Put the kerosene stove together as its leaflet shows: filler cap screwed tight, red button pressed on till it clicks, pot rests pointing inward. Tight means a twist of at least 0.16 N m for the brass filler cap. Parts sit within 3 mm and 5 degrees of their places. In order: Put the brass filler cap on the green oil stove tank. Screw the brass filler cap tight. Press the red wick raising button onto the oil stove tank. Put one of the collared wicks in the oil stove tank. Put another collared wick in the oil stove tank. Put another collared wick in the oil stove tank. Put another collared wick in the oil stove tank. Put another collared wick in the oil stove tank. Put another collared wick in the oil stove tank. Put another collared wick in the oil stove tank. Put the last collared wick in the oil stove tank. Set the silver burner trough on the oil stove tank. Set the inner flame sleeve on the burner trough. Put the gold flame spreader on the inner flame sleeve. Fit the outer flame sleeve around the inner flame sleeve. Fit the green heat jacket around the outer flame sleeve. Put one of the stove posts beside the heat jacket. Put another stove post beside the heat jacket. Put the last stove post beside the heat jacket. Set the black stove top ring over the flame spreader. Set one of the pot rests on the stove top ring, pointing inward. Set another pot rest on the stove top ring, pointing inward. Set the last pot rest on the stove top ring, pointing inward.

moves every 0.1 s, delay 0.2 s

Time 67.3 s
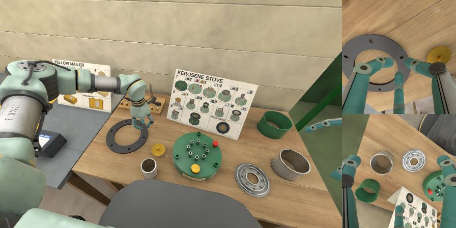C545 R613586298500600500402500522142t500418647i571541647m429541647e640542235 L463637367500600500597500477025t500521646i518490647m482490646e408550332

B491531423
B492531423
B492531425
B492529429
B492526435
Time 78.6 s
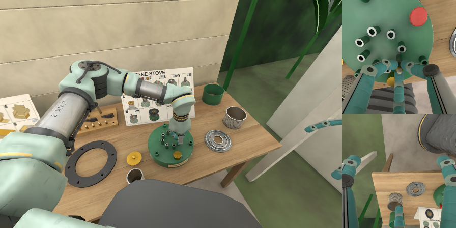C545 R613586298500600500402500522142t500418647i571541647m429541647e640542235 L508634343500600500582500557007t500512646i509495646m489494646e440554340

L499501499
hold
hold
Lt500495498i494504497m506503497
L499499499t500501500i499500500m500501500
L499498499t500502500i501499500m499499500
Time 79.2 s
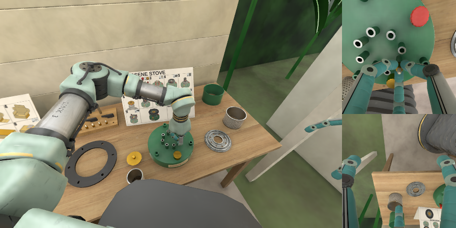C545 R613586298500600500402500522142t500418647i571541647m429541647e640542235 L508635343500600500582500557007t500512646i510495646m489494646e440555340

Lt500503500i502499500m498499500
L499498499t500503500i503498500m497498500
L499496499t500504500i505497500m496498500
L499489499
L498482499
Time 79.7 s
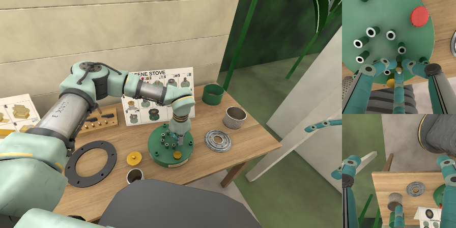C545 R613586298500600500402500522142t500418647i571541647m429541647e640542235 L508635343500600500582500557014t500516646i512493647m486492646e440555339

L496475500t500501500
L491471502t500503500i502498500m498499500
L476475508
L459481514i502499500m498499500
L444491520
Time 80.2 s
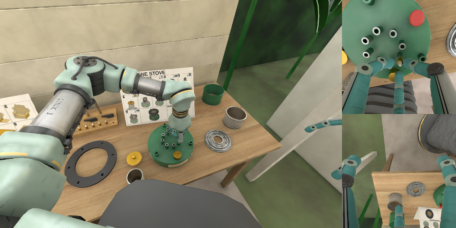C545 R613586298500600500402500522142t500418647i571541647m429541647e640542235 L506627343500600500582500557023t500519646i517490647m483490646e436548339

L435498522
L432503523
L431505524
L431506524
L431506524
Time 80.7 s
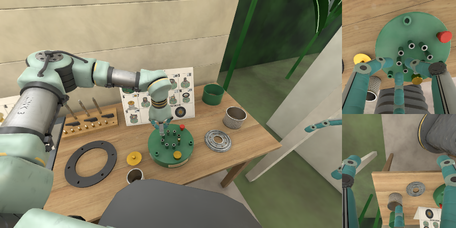C545 R613586298500600500402500522142t500418647i571541647m429541647e641542235 L482624353500600500582500557026t500521646i518490647m482490646e414546334

L431507524
L431507525
L431507524
L431507524
L431507524
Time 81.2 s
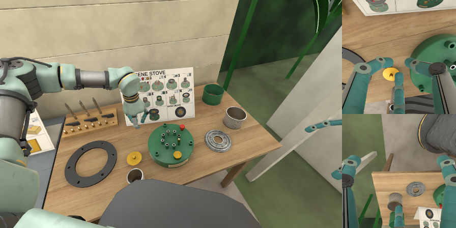C545 R613586298500600500402500522142t500418647i571541647m429541647e641542235 L453628364500600500582500557026t500521646i518490647m482490646e396548325

L431507524
L432508524
L433509524
L439513522
L447517519
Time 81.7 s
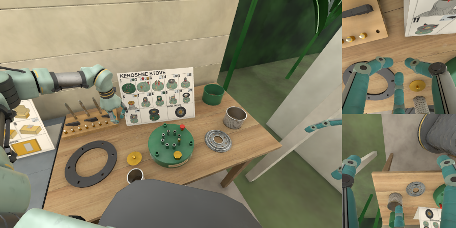C545 R613586298500600500402500522142t500418647i571541647m429541647e641542235 L424631376500600500582500557026t500521646i518490647m482490646e387550319

L463518513
L479516507
L491510502
hold
hold
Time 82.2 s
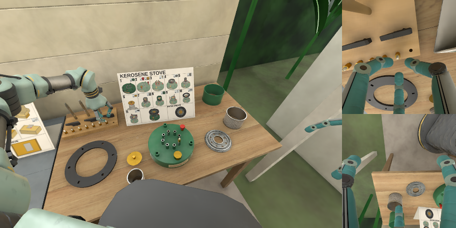C545 R613586298500600500402500522142t500418647i571541647m429541647e641542235 L407639383500600500582500557026t500521646i518490647m482490646e387555319

hold
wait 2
L501499499
L502498498
hold
hold
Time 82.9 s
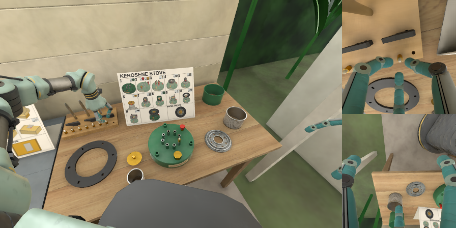C545 R613586298500600500402500522142t500418647i571541647m429541647e641542235 L407639383500600500582500557026t500521646i518490647m482490646e387556319

L500499499
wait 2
L500507499
L500516499
L500522499
L500521500t500497500i496502500m503502500
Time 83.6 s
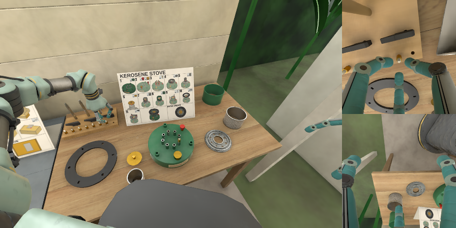C545 R613586298500600500402500522142t500418647i571541647m429541647e641542235 L407642383500600500582500557026t500521646i518490647m482490646e387557319

L500515499t500496500m504502500
Lt500496500i496502500m504502500
L500502499t500496500i495503500m504502500
L500500499t500496500m504502500
L500500499t500496500i495503500m504502500
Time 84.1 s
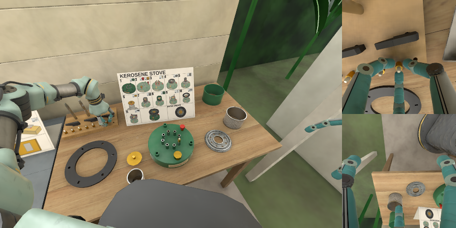C545 R613586298500600500402500522142t500418647i571541647m429541647e641542235 L407648383500600500582500557016t500516646i514492647m486492647e389560320

L500500499t500496500i495503500m504502500
L500500499t500496500i497502500m505503500
L500499499t500497498i495503496m505503497
L500492498t500494496i490506493m510506494
L501483498500499500500t500490494i485508490m514508490
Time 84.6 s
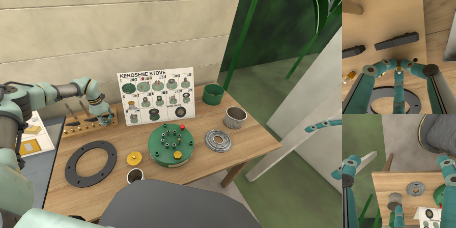C545 R613586298500600500402500522142t500418647i571541647m429541647e641542235 L407648383500600500582500557009t500513647i511494648m489493648e389561320

L506472497500498500500i486507492m513507492e498482499
L516467494500496500500i487507492
L533468489500492500500
L548473484500489500500
L559479481500486500500
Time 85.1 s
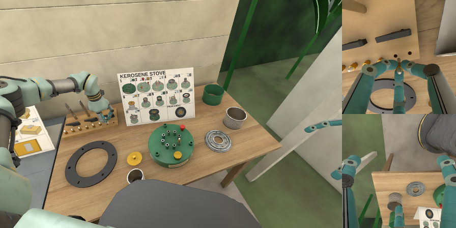C545 R613586298500600500402500522142t500418647i571541647m429541647e641542235 L412639381500600500580500561007t500512646i510495646m490494646e387555319

L564483480500485500500
L566486480500485500500
L566487479499485500500
L566488479499484499500
L566487479500484499500
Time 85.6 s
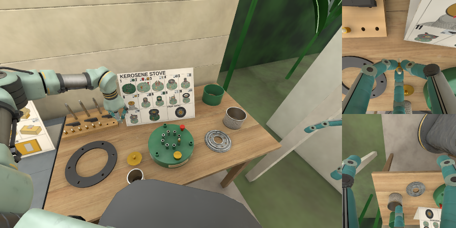C545 R613586298500600500402500522142t500418647i571541647m429541647e641542235 L438632373500600500565500576007t500512646i510495646m490494646e393551323

L566488479500484500500
L565488479500484500500
L565488479500484500500e543496521
L565488479500484499500
L566488479500485499500
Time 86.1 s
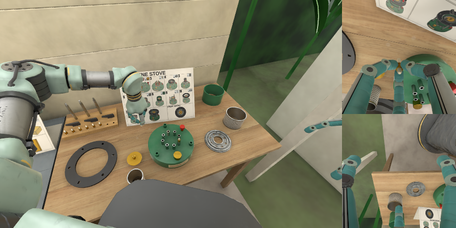C545 R613586298500600500402500522142t500418647i571541647m429541647e641542235 L467627364500600500545500589007t500512646i510495646m490494646e407549331

L566488480500485499500
L566490479500485500500
L564493480500484500500
L558499481500486500500
L549505484500488499500
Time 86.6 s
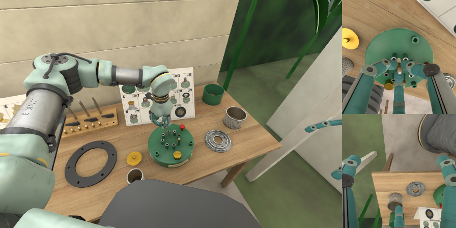C545 R613586298500600500402500522142t500418647i571541647m429541647e640542235 L495623355500600500524500597007t500512646i510495646m490494646e428548338

L533511489500492499500
L517514494
L505511497
hold
hold
